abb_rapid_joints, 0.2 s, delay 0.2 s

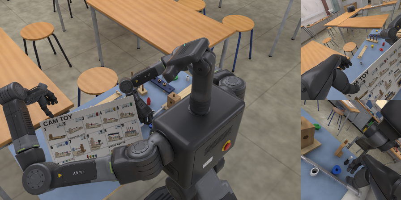R joints 85 17 -106 83 -64 91 56, 364 -71 810, -1 -1 -100, -99 -12 1, 12, tips 15 33 124, 24 60 125, 6 60 125, -10 40 66, -22 39 60. L joints 72 54 -40 81 96 -89 -6, 518 304 1055, -22 -24 -95, -81 59 4, 66, tips 15 -6 125, 21 -87 126, 4 -87 125, -12 -88 122, -27 -87 110. Torso joints 280. Base. Camera -318 509 1878, 52 -47 -72, -67 -74 0
T_ROB_R: MoveAbsJ [84.6,16.9,-105.9,82.6,-64.1,91.4,56.2], vmax, fine, tool0;
T_ROB_R: g_MoveTo 11.8;
T_ROB_R: Set_thumb [15.1,33.5,124.1];
T_ROB_R: Set_index [23.8,60.2,125.3];
T_ROB_R: Set_middle [6.0,60.3,125.0];
T_ROB_R: Set_ring [-9.7,40.0,65.7];
T_ROB_R: Set_little [-21.5,39.2,59.5];
T_ROB_L: MoveAbsJ [71.8,53.8,-40.0,81.0,96.1,-89.1,-6.4], vmax, fine, tool0;
T_ROB_L: g_MoveTo 65.7;
T_ROB_L: Set_thumb [15.0,-6.5,124.7];
T_ROB_L: Set_index [21.0,-87.1,125.7];
T_ROB_L: Set_middle [4.1,-87.2,125.3];
T_ROB_L: Set_ring [-12.5,-87.8,121.6];
T_ROB_L: Set_little [-27.0,-87.2,109.8];
Set_torso [279.5];
Set_base [0.0,0.0,0.0];

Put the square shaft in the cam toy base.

T_ROB_R: MoveAbsJ [82.8,13.9,-106.2,75.6,-65.0,91.5,53.4], vmax, fine, tool0;
T_ROB_R: g_MoveTo 23.0;
T_ROB_R: Set_thumb [15.2,27.6,124.1];
T_ROB_R: Set_index [23.8,65.9,125.4];
T_ROB_R: Set_middle [6.0,65.4,125.1];
T_ROB_R: Set_ring [-9.8,39.9,65.3];
T_ROB_R: Set_little [-21.2,38.6,59.2];
T_ROB_L: MoveAbsJ [74.0,55.3,-43.8,105.9,88.1,-89.9,26.7], vmax, fine, tool0;
T_ROB_L: g_MoveTo 65.8;
T_ROB_L: Set_thumb [15.1,-6.2,124.7];
T_ROB_L: Set_index [21.0,-87.3,125.7];
T_ROB_L: Set_middle [4.0,-87.0,125.3];
T_ROB_L: Set_ring [-12.5,-87.6,121.6];
T_ROB_L: Set_little [-27.5,-89.4,109.0];
Set_base [0.0,-0.3,0.0];
